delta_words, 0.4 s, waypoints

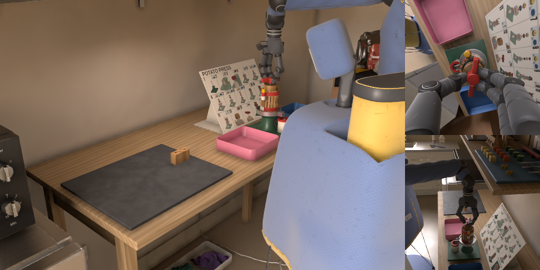R 300 397 1656, 1 100 0, -43 0 90, 16, tips 0 -21 176, 15 19 178, -15 16 178. Base. Camera 645, 0 37 93, 100 0 0

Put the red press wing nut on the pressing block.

R left 3 near 1 tipaway 0 open 8t500495500i500505500m500505500 B500500500
